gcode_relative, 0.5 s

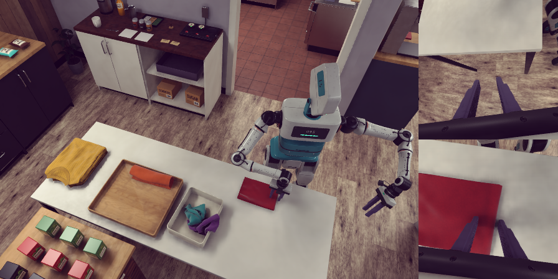R 363 -142 19, -2 -7 -100, 26 96 -7, 47. L 467 366 140, 27 -45 -85, -95 2 -31, 38. Base. Camera 1322 -460 1721, -63 -7 -77, -11 99 -1

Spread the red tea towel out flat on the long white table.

T1 G91 G1 X-1.6 Y-1.7 Z-5.0 A0.0 B0.0 C0.0 S40.8
